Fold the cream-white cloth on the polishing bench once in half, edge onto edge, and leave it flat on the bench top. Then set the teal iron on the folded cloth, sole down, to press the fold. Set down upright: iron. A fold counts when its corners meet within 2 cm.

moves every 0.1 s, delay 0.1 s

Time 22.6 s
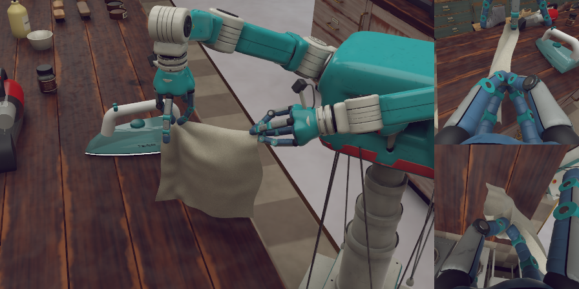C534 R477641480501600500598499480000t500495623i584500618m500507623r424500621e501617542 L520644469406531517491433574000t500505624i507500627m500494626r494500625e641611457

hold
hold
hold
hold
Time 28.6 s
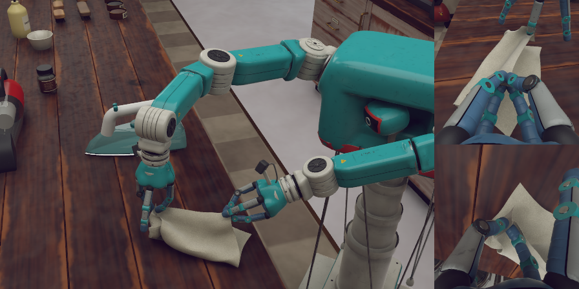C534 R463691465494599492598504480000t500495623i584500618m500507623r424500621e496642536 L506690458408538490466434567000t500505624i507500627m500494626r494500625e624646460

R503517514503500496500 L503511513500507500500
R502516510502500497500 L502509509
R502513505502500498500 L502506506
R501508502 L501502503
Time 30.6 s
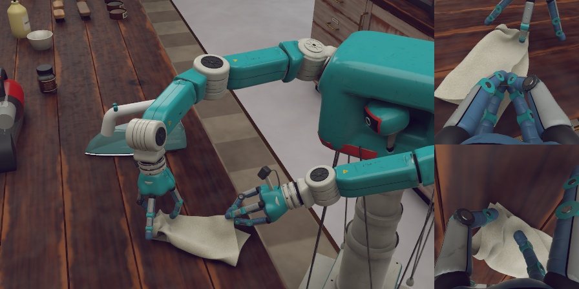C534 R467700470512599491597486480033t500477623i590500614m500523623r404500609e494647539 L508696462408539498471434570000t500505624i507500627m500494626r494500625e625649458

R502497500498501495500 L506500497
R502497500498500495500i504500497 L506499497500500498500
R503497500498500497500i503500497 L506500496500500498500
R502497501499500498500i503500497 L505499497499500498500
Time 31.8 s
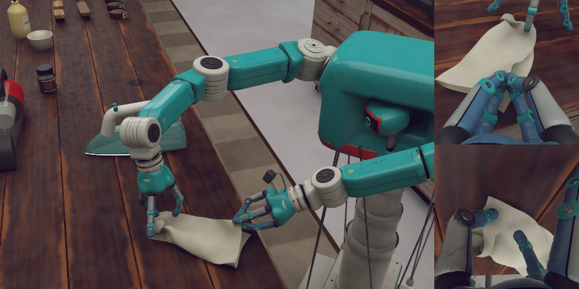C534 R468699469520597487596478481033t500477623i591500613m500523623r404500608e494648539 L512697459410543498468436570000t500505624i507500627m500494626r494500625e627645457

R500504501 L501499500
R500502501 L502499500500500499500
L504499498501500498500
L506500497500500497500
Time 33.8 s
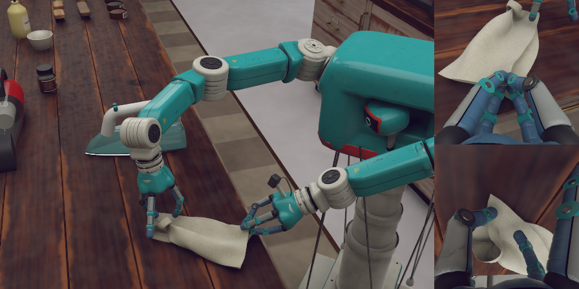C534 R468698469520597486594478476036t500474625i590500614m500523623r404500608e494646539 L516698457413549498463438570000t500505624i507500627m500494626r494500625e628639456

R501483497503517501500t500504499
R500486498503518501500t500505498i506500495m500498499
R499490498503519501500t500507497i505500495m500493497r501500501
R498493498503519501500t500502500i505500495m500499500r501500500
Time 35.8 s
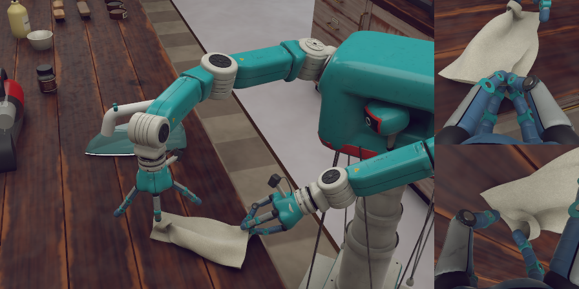C534 R464694465502600493518493402028t500479623i596500608m500520623r410500614e499643533 L516698457413549498463438570000t500505624i507500627m500494626r494500625e628639456

R500500501
R500505501r497500497
R500510501r497500497
R501512501r497500497
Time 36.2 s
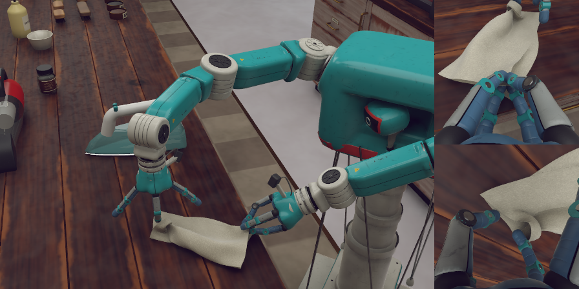C534 R464695465502600493518493402028t500479623i596500608m500520623r406500611e498643533 L516698457413549498463438570000t500505624i507500627m500494626r494500625e628639456

R501511501
R500509502
R500506501
R501503501
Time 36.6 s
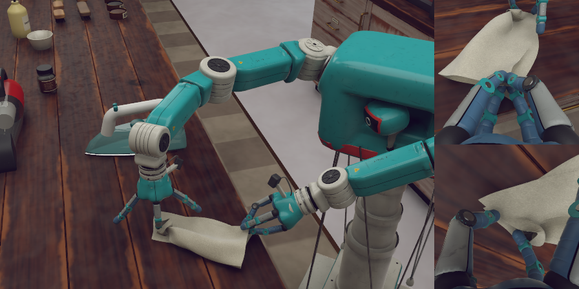C534 R464701465502600493518493402028t500479623i596500608m500520623r407500611e498646533 L516698457413549498463438570000t500505624i507500627m500494626r494500625e628639456

hold
Rt500499501
hold
hold
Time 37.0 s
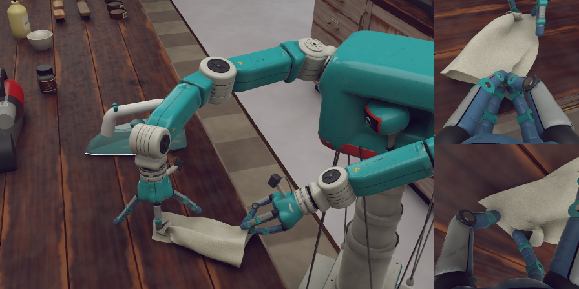C534 R464701466501600493518493402027t500480622i596500608m500520623r407500611e498646533 L516698457413549498463438570000t500505624i507500627m500494626r494500625e628639456

R500501500502501500500t500494501m500505500
R501501499503502501500t500483501m500513500
R501501498t500471500m500520500
R500501500501501500500t500466499m500521500
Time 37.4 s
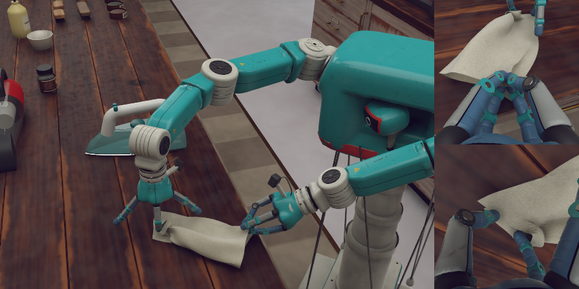C534 R464701465500600495516495401042t500473622i596500608m500528623r407500611e500646530 L516698457413549498463438570000t500505624i507500627m500494626r494500625e628639456

R500501501501502500500t500471498m500516500
R500501500t500480498
R500500499500501500500t500497500m500507499
R501499499500502500500t500510502
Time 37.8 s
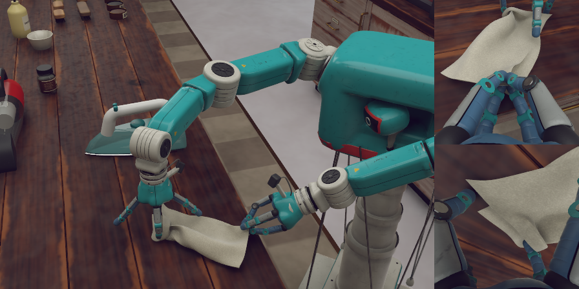C534 R464701465500600496515496401090t500441621i596500608m500544623r407500611e500647529 L516698457413549498463438570000t500505624i507500627m500494626r494500625e628639456

R501499499t500513502m500504500
R500499499500501500500t500510501
R500499499500502500500t500508500
R500499498499502500500t500507500m500499500
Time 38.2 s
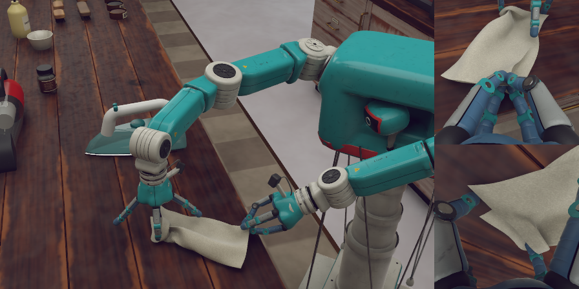C534 R464701464500600497512497401085t500451623i596500608m500549623r406500611e502647528 L516698457413549498463438570000t500505624i507500627m500494626r494500625e628639456

Rt500502500m500496500
R500499499498501500500t500511499i498500502m500479497r499500499
R500499499499502500500t500519497i496500504m500468493r502500502
R500499499499502500500t500498501i501500500m500503501r498500498
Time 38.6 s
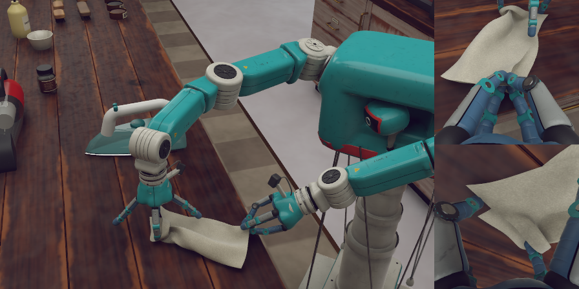C534 R464701463500600495510495401064t500459622i595500609m500537622r407500611e502647528 L516698457413549498463438570000t500505624i507500627m500494626r494500625e628639456

Rt500489502
R500498500499501500500t500485502m500518503
Rt500489500r498500498
Rt500492500
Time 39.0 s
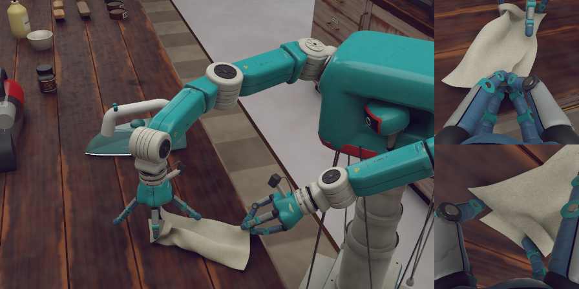C534 R464701463500600495508495400075t500455623i595500610m500544623r407500612e502647527 L516698457413549498463438570000t500505624i507500627m500494626r494500625e628639456

hold
Rt500497500r498500498
hold
Rt500499500r498500498
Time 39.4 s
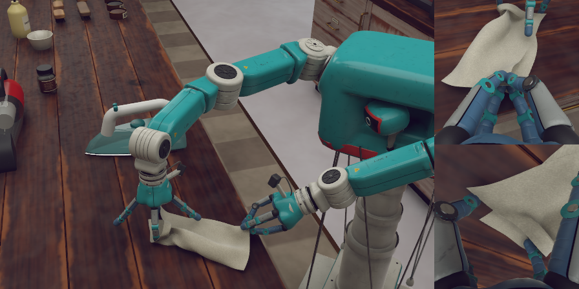C534 R464701463500600495508495400082t500450623i595500610m500545623r409500613e502647527 L516698457413549498463438570000t500505624i507500627m500494626r494500625e628639456

R499499501500496500500t500501500
R498498500500492500500r496500497
R499497498500493501500t500502500
R500497498500495501500t500503500
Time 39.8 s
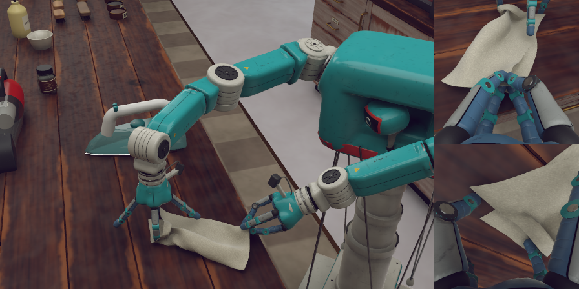C534 R463701462500600495515495401081t500451623i595500610m500545623r409500613e503648525 L516698457413549498463438570000t500505624i507500627m500494626r494500625e628639456

R500497498500496501500t500503500r497500497
R500498498500497500500r497500497
R500498498499497500500r497500497
R500498498499498501500
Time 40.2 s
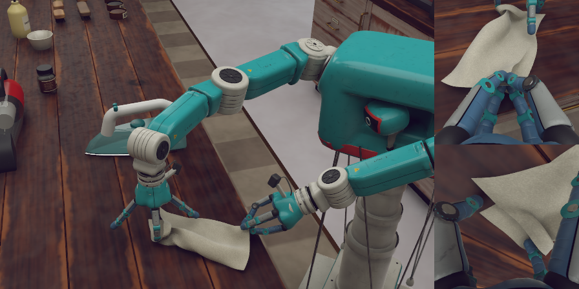C534 R463700461500600495520495402078t500454623i595500610m500545623r407500611e506648523 L516698457413549498463438570000t500505624i507500627m500494626r494500625e628639456

R500498498499498501500
R501498498498498501500
R501498497498498500500
R500499499498498500500
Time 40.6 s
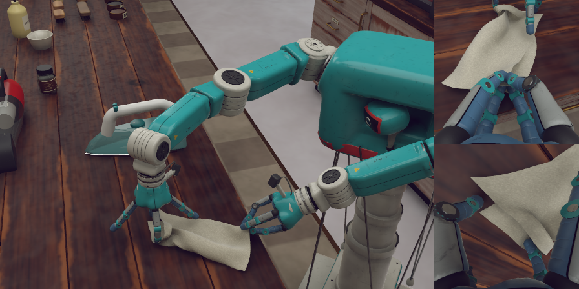C534 R463700460499600493524493403078t500454623i595500610m500545623r407500611e506648523 L516698456413549498463438570000t500505624i507500627m500494626r494500625e628639456

R501498498498497500500
R500498498498497500500
R501498498497498500500
R501498498497498500500
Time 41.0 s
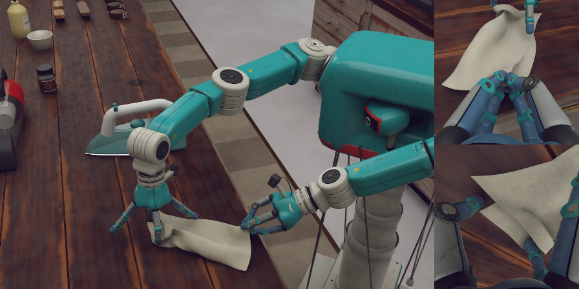C534 R463700458499599490527490404078t500454623i595500610m500545623r407500611e505648524 L516698457413549498463438570000t500505624i507500627m500494626r494500625e628639456

R500498499497497500500
R501499498496497500500
R501499498496496499500
R500499498496496499500t500501500
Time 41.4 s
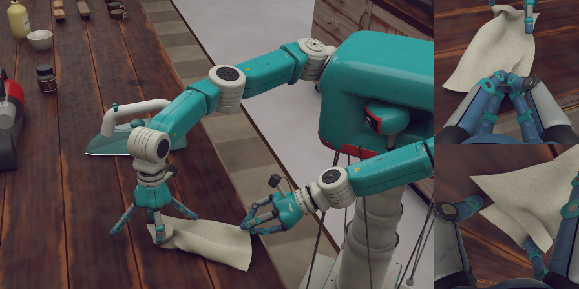C534 R463700457500599485531486406079t500453623i595500610m500545623r407500611e503648526 L516698457413549498463438570000t500505624i507500627m500494626r494500625e628639456

hold
R500500500498499500500t500502500
R500501500
R500501500
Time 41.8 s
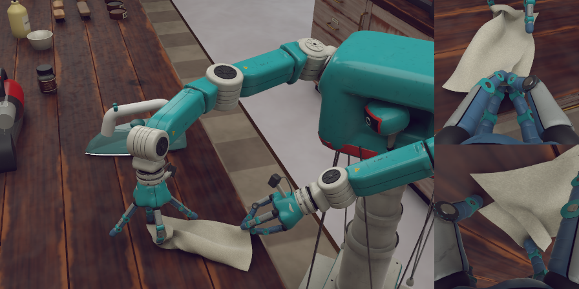C534 R463699457501598482534483408078t500454623i595500610m500545623r407500611e502647528 L516698457413549498463438570000t500505624i507500627m500494626r494500625e628639456

hold
Rt500502501
hold
hold
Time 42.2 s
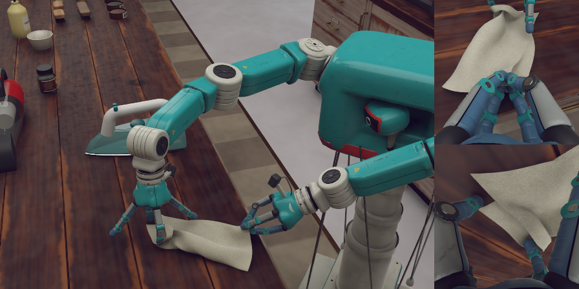C534 R463699457501598482534483408078t500454623i595500610m500545623r407500611e502647528 L516698457413549498463438570000t500505624i507500627m500494626r494500625e628639456

hold
hold
hold
Rt500502500
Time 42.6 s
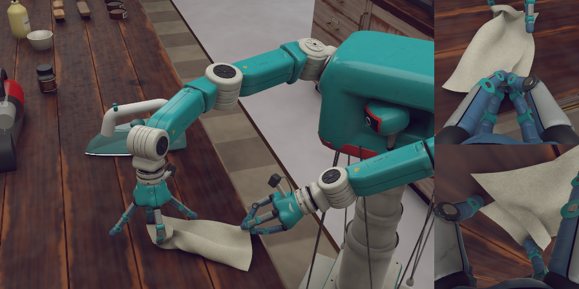C534 R463699457501598482534483408078t500454623i595500610m500545623r407500611e502647528 L516698457413549498463438570000t500505624i507500627m500494626r494500625e628639456

hold
hold
hold
hold
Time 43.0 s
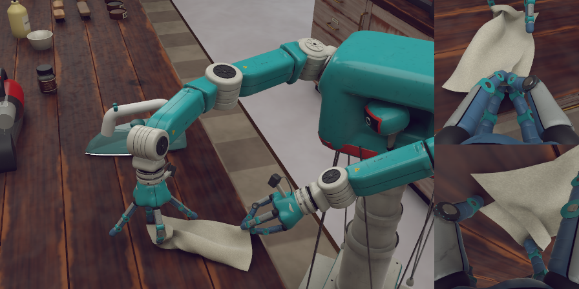C534 R463699457501598482534483408078t500454623i595500610m500545623r407500611e502647528 L516698457413549498463438570000t500505624i507500627m500494626r494500625e628639456

hold
hold
hold
hold
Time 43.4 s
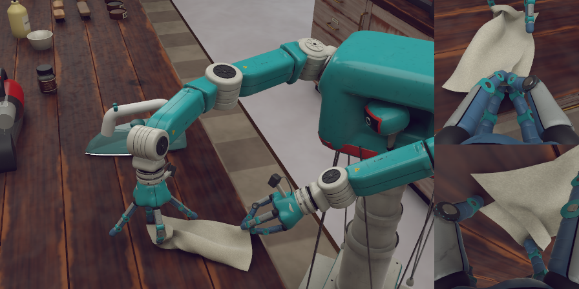C534 R463699457501598482534483408078t500454623i595500610m500545623r407500611e502647528 L516698457413549498463438570000t500505624i507500627m500494626r494500625e628639456

hold
hold
hold
hold
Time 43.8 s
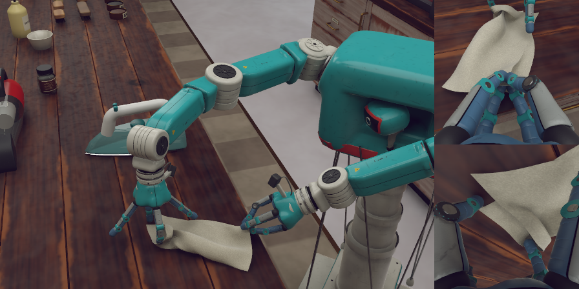C534 R463699457501598482534483408078t500454623i595500610m500545623r407500611e502647528 L516698457413549498463438570000t500505624i507500627m500494626r494500625e628639456

hold
hold
hold
Rt500502499
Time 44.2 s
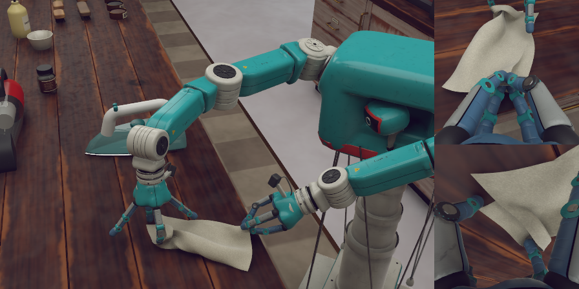C534 R463699457501598482534483408078t500454623i595500610m500545623r407500611e502647528 L516698457413549498463438570000t500505624i507500627m500494626r494500625e628639456

hold
hold
hold
hold
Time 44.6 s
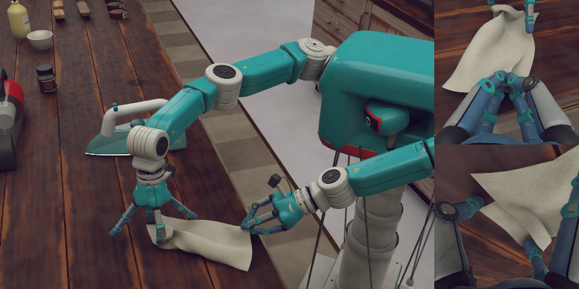C534 R463699457501598482534483408077t500455622i595500610m500545623r406500611e502648528 L516698457413549498463438570000t500505624i507500627m500494626r494500625e628639456

Rt500501501
hold
hold
hold
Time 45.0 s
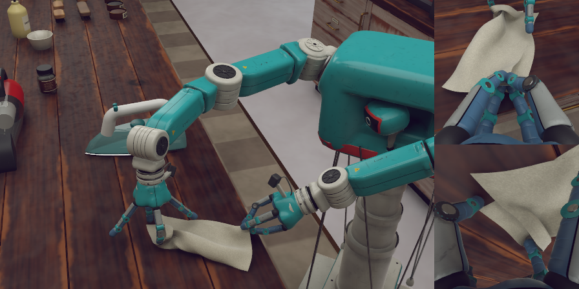C534 R463699457501598482534483408077t500455623i595500610m500545623r406500611e502647528 L516698457413549498463438570000t500505624i507500627m500494626r494500625e628639456

hold
hold
hold
hold
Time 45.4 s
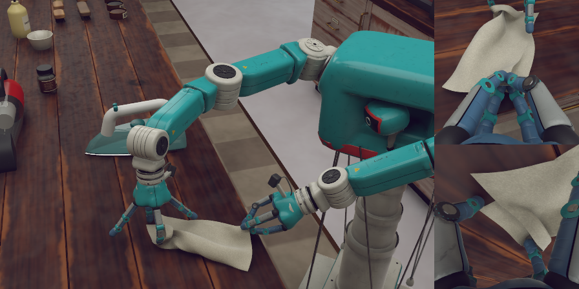C534 R463699457501598482534483408077t500455623i595500610m500545623r406500611e502647528 L516698457413549498463438570000t500505624i507500627m500494626r494500625e628639456

hold
Rt500500501
hold
hold
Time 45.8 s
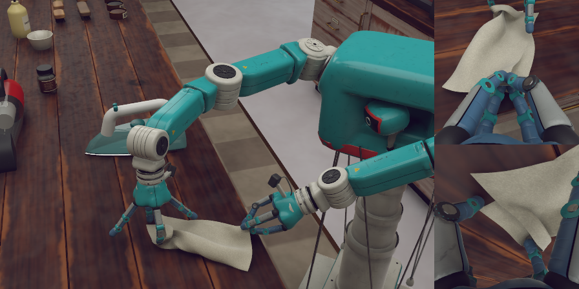C534 R463699457501598482534483408077t500455623i595500610m500545623r406500611e502647528 L516698457413549498463438570000t500505624i507500627m500494626r494500625e628639456

hold
hold
hold
hold
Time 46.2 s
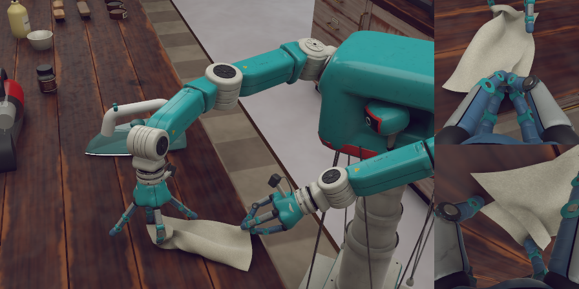C534 R463699457501598482534483408077t500455624i595500610m500545623r406500611e502647528 L516698457413549498463438570000t500505624i507500627m500494626r494500625e628639456

Rt500499500
hold
Rt500499499
hold
